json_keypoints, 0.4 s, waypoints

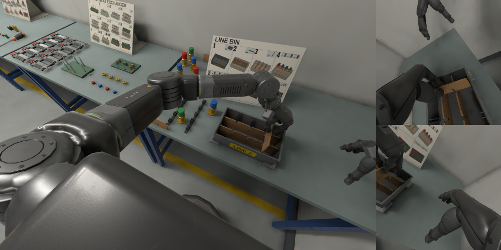R 427 -329 1025, 0 0 -100, 100 1 0, 96, tips 15 -12 123, 21 106 124, 4 106 125, -13 107 122, -28 104 102. L 485 -116 969, -4 -3 -100, -22 97 -2, 0, tips 14 -37 124, 24 -50 126, 7 -54 125, -10 -42 59, -21 -40 54. Base. Head 28 56. Camera 55 31 1475, 49 26 -83, 47 -88 0
{"right": {"points": [426.7, -329.7, 1145.3, 368.5, -329.7, 1025.4, 484.5, -328.8, 1025.2], "thumb": [15.0, -12.0, 123.1], "index": [21.1, 105.7, 124.2], "middle": [4.0, 106.2, 125.3], "ring": [-12.5, 106.7, 121.6], "little": [-28.2, 104.4, 102.2]}, "left": {"points": [490.4, -112.9, 1089.3, 483.2, -106.2, 969.3, 487.7, -126.0, 969.6], "thumb": [14.2, -37.1, 124.4], "index": [23.8, -50.3, 125.6], "middle": [6.7, -54.4, 125.1], "ring": [-9.6, -41.6, 58.8], "little": [-21.2, -40.2, 53.8]}, "base": [0.0, 0.0, 0.000], "head": [0.488, 0.976]}

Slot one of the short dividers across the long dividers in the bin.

{"right": {"points": [426.7, -329.7, 1145.3, 368.6, -329.6, 1025.4, 484.6, -328.7, 1025.2]}, "left": {"points": [490.3, -113.0, 1076.4, 483.3, -106.4, 956.4, 487.8, -125.9, 956.8], "thumb": [16.8, -45.0, 122.0], "index": [23.8, -50.5, 125.4], "middle": [6.2, -52.3, 124.2], "ring": [-9.6, -41.7, 58.4], "little": [-20.9, -40.2, 53.9]}}
